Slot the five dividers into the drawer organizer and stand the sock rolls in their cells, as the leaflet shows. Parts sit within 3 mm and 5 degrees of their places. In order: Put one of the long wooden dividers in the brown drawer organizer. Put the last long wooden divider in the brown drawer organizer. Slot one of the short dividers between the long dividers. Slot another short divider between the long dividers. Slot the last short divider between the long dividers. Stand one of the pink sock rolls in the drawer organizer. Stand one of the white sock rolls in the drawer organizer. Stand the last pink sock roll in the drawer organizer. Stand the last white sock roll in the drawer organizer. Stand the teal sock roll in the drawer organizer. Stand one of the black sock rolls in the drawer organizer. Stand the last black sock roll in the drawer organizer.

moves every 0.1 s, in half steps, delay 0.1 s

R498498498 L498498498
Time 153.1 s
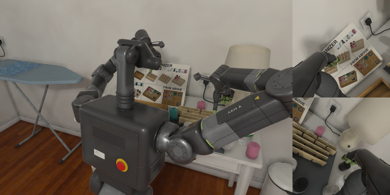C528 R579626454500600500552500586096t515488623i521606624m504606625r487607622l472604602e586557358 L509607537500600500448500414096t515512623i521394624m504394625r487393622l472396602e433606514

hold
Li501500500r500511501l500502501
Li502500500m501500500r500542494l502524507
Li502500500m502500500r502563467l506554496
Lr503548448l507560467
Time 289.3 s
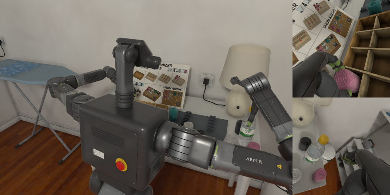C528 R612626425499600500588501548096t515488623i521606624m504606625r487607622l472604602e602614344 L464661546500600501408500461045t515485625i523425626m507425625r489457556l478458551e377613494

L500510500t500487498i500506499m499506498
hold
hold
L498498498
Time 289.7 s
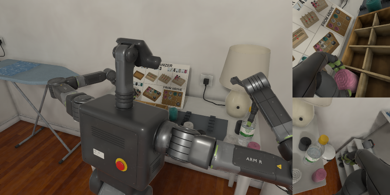C528 R612626425499600500588501548096t515488623i521606624m504606625r487607622l472604602e602614344 L464664546500600501408500461045t514485625i524425626m506425625r489457556l478458551e377614494

hold
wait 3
L500500500
L500502500
L500504500
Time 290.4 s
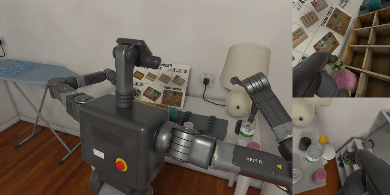C528 R612626425499600500588501548096t515488623i521606624m504606625r487607622l472604602e602614344 L464664546500600501408500461045t514485625i524425626m506425625r489457556l478458551e377614494

L500504500
L500504500
hold
hold
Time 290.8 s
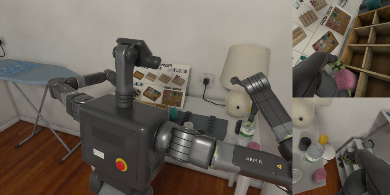C528 R612626425499600500588501548096t515488623i521606624m504606625r487607622l472604602e602614344 L464665546500600501408500461045t514485625i524425625m506425625r489457556l478458551e377615494

L498500498t501489499m500505499
Lt501496500i500502500m500502500
Lt500501500i500499500m500499500
Lt500501500i500499500m500499500
Lt500501500i500498500m500498500
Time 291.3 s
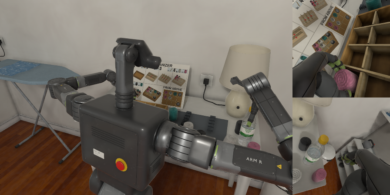C528 R612626425499600500588501548096t515488623i521606624m504606625r487607622l472604602e602614344 L464665546500600501408500461047t514486625i524424626m506424625r489457556l478458551e377615494

Lt500502500i500498500m500498500
Lt500504500i500495500m500495500r500500501
Lt501507500i500491500m500491500r500500503l500500503
Lt501505500m500493500r500502505l501502505
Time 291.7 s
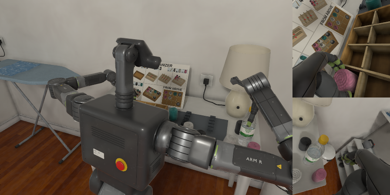C528 R612626425499600500588501548096t515488623i521606624m504606625r487607622l472604602e602614344 L464666546500600501408500461055t514489625i524420626m506420625r490457556l478458551e377615494

Lt501503500m500495500r500503507l501502506
L500498500i500496500m500495500l501501503
Lr500500502l500500502
Lt500503499i500496499m501497500r500500502l500500502
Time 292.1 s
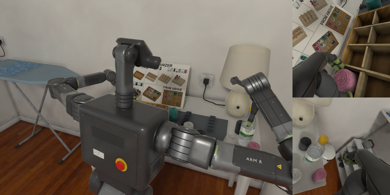C528 R612626425499600500588500548096t515488623i521606624m504606625r487607622l472604602e602614344 L463665546500600501408500461061t515491625i524416626m506414625r490460564l478460557e377615494

Lt500503499i500495499m501499500
Lm500501500
Lt500500501i500500501r500500501l501501501
Lt500499500i500502500
Lt500499500i500502500
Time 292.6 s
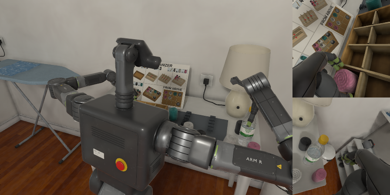C528 R612626425499600500588501548096t515488623i521606624m504606625r487607622l472604602e602614344 L464666546500600501408500461066t515493624i524412625m506413625r490460566l479461559e377615494

L500486498
L500470498m500501500
L500460500
L498462500
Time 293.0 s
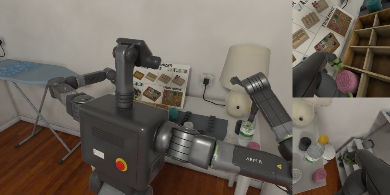C528 R612626425499600500588501548096t515488623i521606624m504606625r487607622l472604602e602614344 L464662546500600501408500461064t515493624i524414625m506414625r490460566l479461560e377614494

L498472498
hold
hold
hold
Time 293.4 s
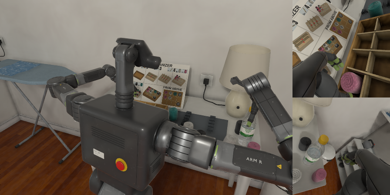C528 R612626425499600500588501548096t515488623i521606624m504606625r487607622l472604602e602614344 L464657546500600501408500461064t515493624i524414625m506414625r490460566l479461560e377613494

L513488491t500504500i500496500m500496500
L530476479t500506500i500495500m500494500
L546468465
L561470453m500498500
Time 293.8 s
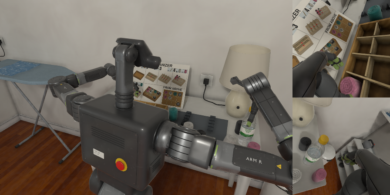C528 R612626425500600500588500548096t515488623i521606624m504606625r487607622l472604602e602614344 L468655543500600501408500461073t515497624i524410625m506409625r490460566l479461560e378613495

L566476445e531490523
L568484442
L568488440
L570490438
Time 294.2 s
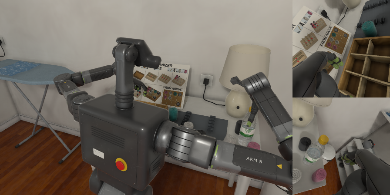C528 R612626425499600500588500548096t515488623i521606624m504606625r487607622l472604602e602614344 L482650532500600501408500461075t515498624i524409625m506408625r490460566l479461560e384611499

L572490438498500498500e550494531
L570492438
L570494436
L570490436
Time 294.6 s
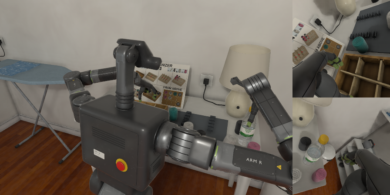C528 R612626425499600500588501548096t515488623i521606624m504606625r487607622l472604602e602615345 L497649519500600500408500461075t515498624i524409625m506408625r490460566l479461560e395611506

L569494434
L569494434e577490522
L570496436
L570496438
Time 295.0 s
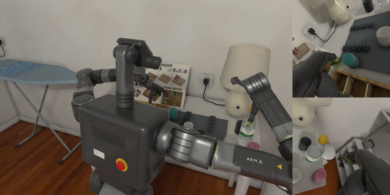C528 R612626425499600500588501548096t515488623i521606624m504606625r487607622l472604602e602614344 L512648505500600500408500461075t515498624i524409625m506408625r490460566l479461560e411610511

L570502438
L570502440e593494506
L570504440
L572506438
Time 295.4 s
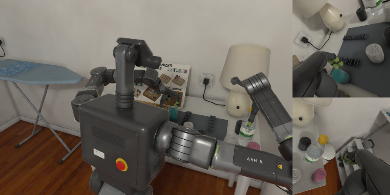C528 R613626425499600500588501548096t515488623i521606624m504606625r487607622l472604602e602614344 L528649492500600500408500461075t515498624i524409625m506408625r490460566l479461560e430608514

L570508438
L566514443e587500485
L559520449
L550522458
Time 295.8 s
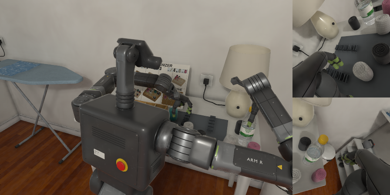C528 R613626425499600500588501548096t515488623i521606624m504606625r487607622l472604602e602614345 L543651479500600500408500461075t515498624i524409625m506408625r490460566l479461560e450608511

L537522470
L524520481
L511512491
hold
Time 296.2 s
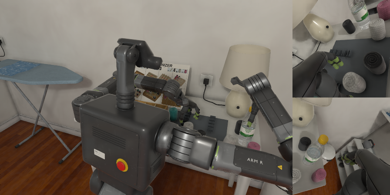C528 R613626425499600500588501548096t515488623i521606624m504606625r487607622l472604602e602615345 L551656474500600500408500461075t515498624i524409625m506408625r490460566l479461560e461611508

hold
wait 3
L496498500
hold
L496498500
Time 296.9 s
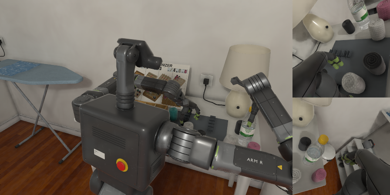C528 R613626425499600500588501548096t515488623i521606624m504606625r487607622l472604602e602615345 L551657474500600500408500461075t515498624i524409625m506408625r490460566l479461560e461611508

hold
hold
L498506500
L498516500
L498520500
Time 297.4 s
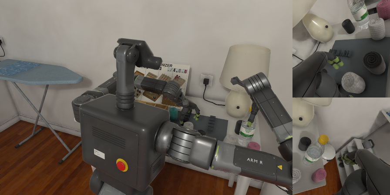C528 R612626425499600500588501548096t515488623i521606624m504606625r487607622l472604602e602615345 L551658474500600500408500461075t515498624i524409625m506408625r490460566l479461560e461612508

L498520498
L498520498500502500500
L498520498
L498520498
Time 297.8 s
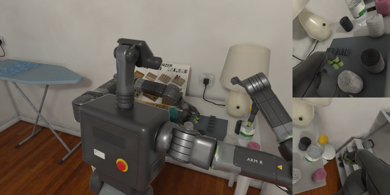C528 R612626425499600500588501548096t515488623i521606624m504606625r487607622l472604602e602615345 L551662474500600500407500462075t515498624i524409625m506408625r490460566l479461560e461615508

L498518498
L498510498
L498502500
hold
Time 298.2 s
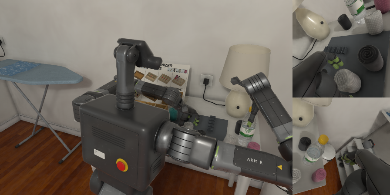C528 R612626425499600500588501548096t515488623i521606624m504606625r487607622l472604602e602615345 L551666474500600500407500462075t515498624i524409625m506408625r490460566l479461560e461617508

hold
Lt500493500i500507500m500506500
Lt500488500i500513500m500511500
Lt500487500i500513500m500512500
Lt500488500i500511500m500512500
Lt500496500i500505500m500505500
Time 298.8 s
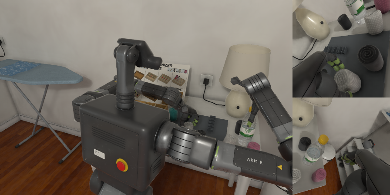C528 R612626425499600500588501548096t515488623i521606624m504606625r487607622l472604602e602615345 L551666474500600500407500462053t515488624i524421625m506418625r490460566l479461560e461617508

Lt500503500i500499500m500505500
Lt501497500i500501500m500501500
Lt501491499i500504500m500502499r500500497l500500498
Lt501487499i499506500m500503499
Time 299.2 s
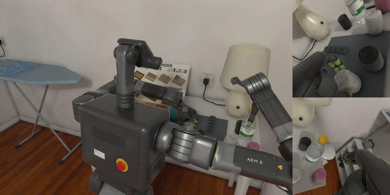C528 R612626425499600500588501548096t515488623i521606624m504606625r487607622l472604602e602615345 L551666474500600500407500462048t515487624i524423625m506424626r490460566l479461560e461617508

Lr500500497l501500497
Lt500488499i499507499m500507499r500500497
Ll501499497
Lr500500497
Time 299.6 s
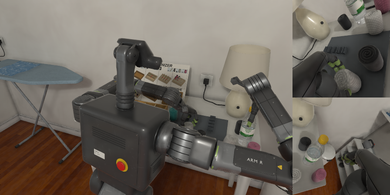C528 R612626425499600500588501548096t515488623i521606624m504606625r487607622l472604602e602615345 L551666474500600500407500462045t515484625i524424626m506424625r490460562l479461556e461617508

Lt501487498l500500498
Lr500499497l500500498
L498488498
L498472498e502478500
L492450503t500488498r500499498l500499499
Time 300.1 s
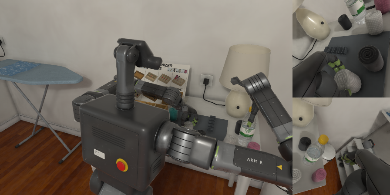C528 R612626425499600500588501548096t515488623i521606624m504606625r487607622l472604602e602615345 L551665474500600500407500462045t515484624i524425626m506424626r490459558l479460553e461617508

L485432508
L472430519
L457432531t501487498r500499499l500499499
L446448538
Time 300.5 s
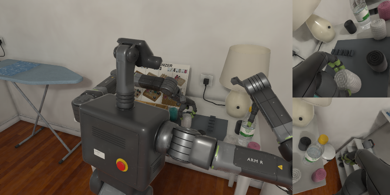C528 R613626425499600500588501548096t515488623i521606624m504606625r487607622l472604602e602614345 L547652476500600500407500462045t515485624i524425626m506424626r490458557l479459552e458610509

L444468540e435482517
L442482542
L441488547
L437488551
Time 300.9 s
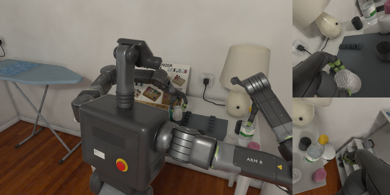C528 R612626425499600500588501548096t515488623i521606624m504606625r487607622l472604602e602615345 L535645485500600500407500462045t515484624i524425626m506424626r490457556l478458551e444606513

L433490552
L429490554
L430492556e413500495
L432492558
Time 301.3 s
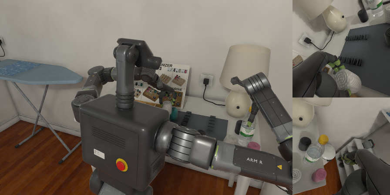C528 R612626425499600500588501548096t515488623i521606624m504606625r487607622l472604602e602615345 L521644497500600500407500462045t515484624i524425626m506424626r490457556l478458551e427607514

L434494555
L436498557
L438500559
L440500559500498500500
